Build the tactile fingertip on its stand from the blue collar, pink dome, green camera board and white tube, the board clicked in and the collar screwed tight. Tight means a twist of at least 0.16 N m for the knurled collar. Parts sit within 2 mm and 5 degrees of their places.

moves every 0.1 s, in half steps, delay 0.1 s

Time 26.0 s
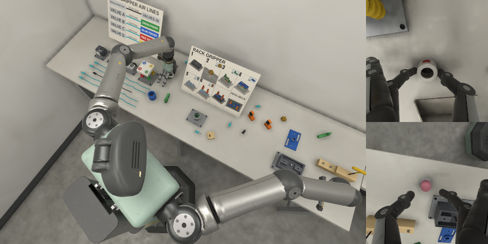C567 R650780269500600500404500528051t500464645i523602629m500533647r477602629e578680266 L470790457500600500566500575038t500529645i523402633m500473647r477402633e423685408

L498494498t500490497i500501501m500516495r500501501
L498470498t500489497i500504503m500517495r500504503
L500442494t500489497i500505504r500505504
L512424473i500506504r500506504
L525424447500498500500i500506504r500506504
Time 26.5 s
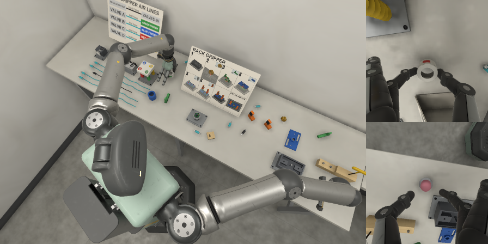C567 R650780269500600500404500528051t500464645i523602629m500533647r477602629e578680266 L470784457500600500566500575036t500528645i523405636m500474646r477405636e421682408

L543440419500494500500
L555460397500492500500i500505503r500505503
L561478388500492500500i500505503r500505503
L563488388500492500500e530492498
L563494386498492500500i500504502r500504502e548480495
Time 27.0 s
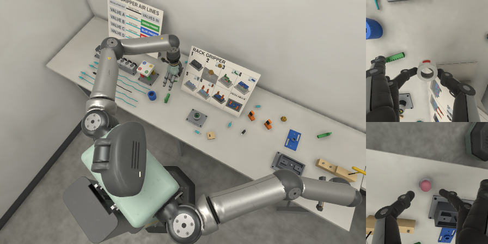C567 R650780269500600500404500528051t500464645i523602629m500533647r477602629e578680265 L482771435501600501562499578036t500528645i523413641m500474646r477413641e416675408

L563492386498492500500e555478493
L561492386500492500500
L559494387500492500500i500503501r500503501
L561498384498492498500e575488485
L561500388498492498500i500503501r500503501e581484479
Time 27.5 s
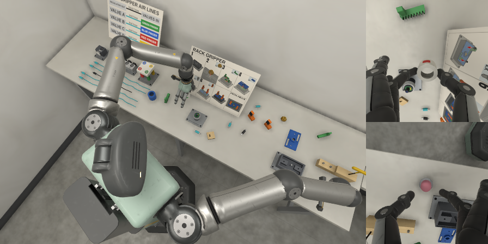C567 R650780268500600500404500528051t500464645i523602629m500533647r477602629e578680266 L499769404500600501556499583036t500528645i523418643m500474646r477418643e429672406

L554506399500494500500i500503501r500503501e577498479
L543518415500496500500e571514478
L527526446
L511528477
L500518494
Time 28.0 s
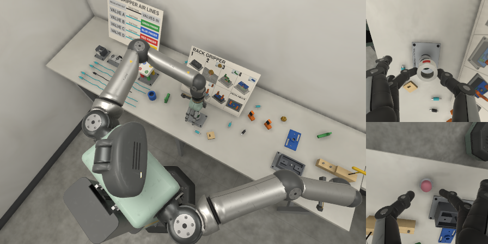C567 R650780268500600500404500528051t500464645i523602629m500533647r477602629e578680266 L512773379500600501552499586036t500528645i523422645m500474646r477422645e448671400

L496506500
hold
hold
hold
hold
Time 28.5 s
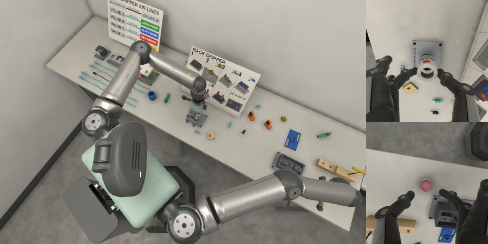C567 R650780268500600500404500528051t500464645i523602629m500533647r477602629e578680266 L512776378501600501552499586036t500528645i523422645m500474646r477422645e449673400

hold
hold
L496498502
hold
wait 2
L498508500498500502500
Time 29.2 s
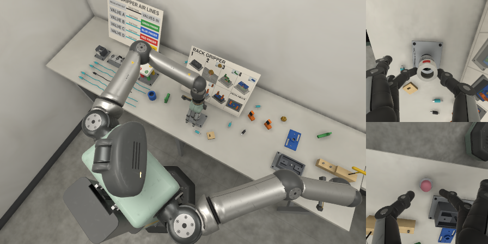C567 R650780268500600500404500528051t500464645i523602629m500533647r477602629e578680266 L512775379501600501552499585036t500528645i523422645m500474646r477422645e448673400

L498516500
L498512498
hold
L498498500
hold
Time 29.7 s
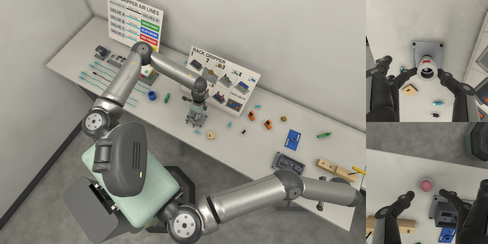C567 R650780268500600500404500528051t500464645i523602629m500533647r477602629e578680266 L513778379500600500552500585036t500528645i523422645m500474646r477422645e449675400

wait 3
L498500498500500502500
L498504498
L496508500
L496508500
L496506500
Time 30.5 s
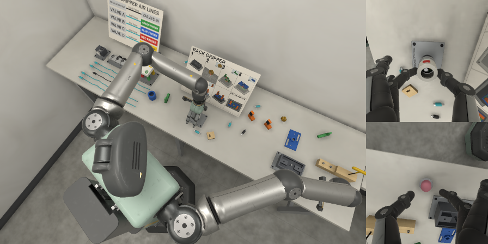C567 R650780268500600500404500528051t500464645i523602629m500533647r477602629e578680266 L513779378499600500552501585036t500528645i523422645m500474646r477422645e450675400

L498504500
hold
hold
R498510502t500502500m500498500 L496500500t500492498m500513496
R500524502t500505500m500495500 L496498500t500497499m500504499
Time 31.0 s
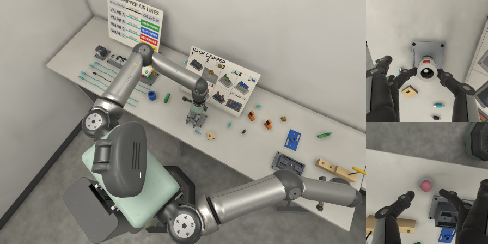C567 R650780268500600500404500528051t500464645i523602629m500533647r477602629e578680266 L513780378499600500552501585036t500528644i523422645m500474646r477422645e450676400

R498530500 Lt500501500m500499500
R496528500t500505500m500495500
R494524500t500505500m500494500 Lt500501500
R494518500t500505500e503532488 L496496500t500501500m500499500
R496508500t500505500m500495500 L498478500t500503500m500497500
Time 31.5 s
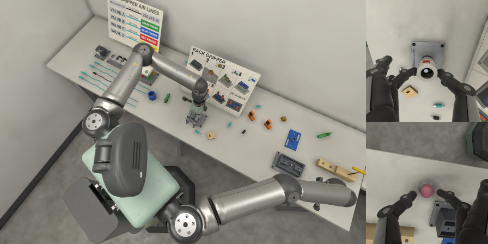C567 R650788269500600500404500528040t500470645i523602629m500527647r477602629e579686263 L513780378499600500552501585039t500529645i523422645m500472646r477422645e450676400

R496502500t500505500m500494500 L498458500t500508500i500492496m500492500r500492496
R494498500t500505500m500494500 L498442500t500507500i500486493m500493500r500486493
Rt500505500m500494500 L496440500t500505500i500486492m500495500r500486492
Rt500505500m500494500 L496452502i500487491r500487491e496464496
Rt500502500m500494500 L498468500i500488491r500488491e500468494
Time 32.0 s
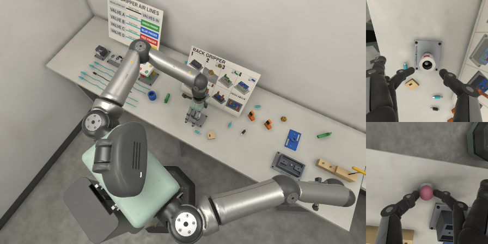C567 R650789269500600500404500528026t500476645i523602629m500520647r477602629e579689262 L513769378499600500552500586052t500536645i523411639m500466646r477411639e448670400

Rt500502499m500495498 L498484500e504482494
R496492500t500505498i500496504m500490496r500496504
R496470500t500509497i500494505m500487494r500494505 L498498500i500497498r500497498
R494446498500496500500i500494505r500494505
R493422484502478498500t500510497i500494505r500494505 Li500499499r500499499
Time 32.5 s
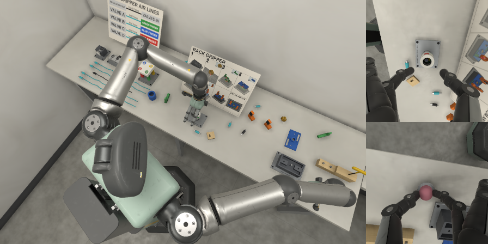C567 R650787269500600500404500528022t500477645i523600632m500517647r477600632e579687263 L513765378499600500552501585053t500536645i523399630m500465646r477399630e448665399

R492414465500460500500i500494505r500494505
R493418451500452500500i500493505r500493505
R496434442500450500500
R495454452500464500500
R496470468498480500500i500496502m500487495r500496502
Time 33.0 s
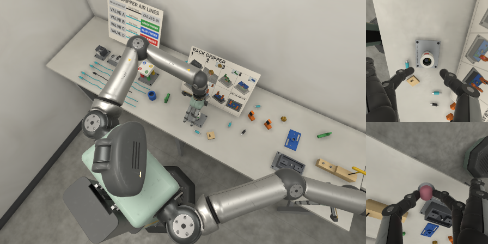C567 R650767259501600501400501494022t500478645i523590639m500517646r477590639e578675265 L513764378499600500552501585054t500536645i523398629m500465646r477398629e448665399

R497484486i500495503r500495503
R496492496
Ri500495503r500495503
hold
L496498500
B498504503
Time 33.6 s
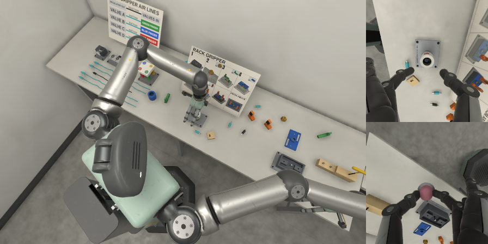C567 R650763255501600500401501485022t500478645i523583643m500517646r477583643e578673264 L513765378499600500552501585054t500536645i523398629m500465646r477398629e448665399

B495512510
R492494501500500500500 B492521517
B489528524
B485536531
B482543537
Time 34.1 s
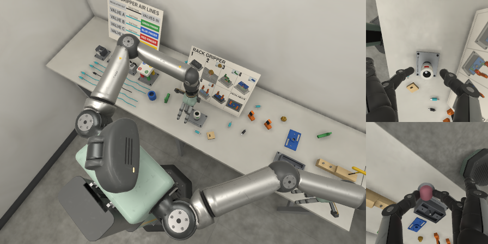C567 R643764268500600500402500481022t500478645i523582644m500517646r477582644e570672275 L500764385498600500548501588054t500536645i523398629m500465646r477398629e433665403

B479549541
B477554546
B475558550
B473561553
B472563555
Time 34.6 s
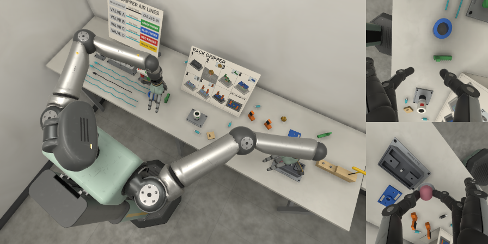C567 R612764310500600500406500465022t500478645i523582644m500517646r477582644e540673305 L452764403499600500533501594054t500536645i523398629m500465646r477398629e384665410

B471564556
B471564556
B472562554
B474561553
B476556548
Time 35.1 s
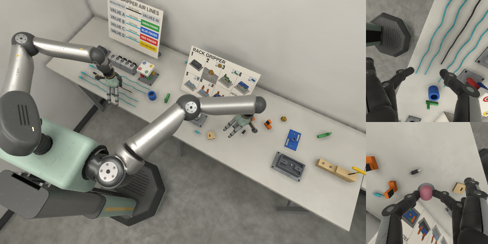C567 R563763357500600500416500446022t500478645i523582644m500517646r477582644e494673336 L387764414499600499513501599054t500536645i523398629m500465646r477398629e320665406

B477552545
B480547541
B483541536
B486533528
R502502498 B489526522
